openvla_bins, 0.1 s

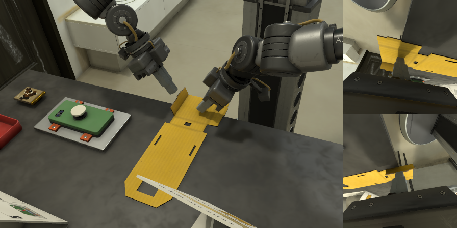R 0 -66 847, 57 74 35, 43 -64 64, 0. L 78 -18 822, -43 47 77, -43 64 -64, 0. Base. Camera 570, -10 -74 -67

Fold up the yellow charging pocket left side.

131 130 124 128 128 128 0 137 127 127 130 126 130 0 128 128 128
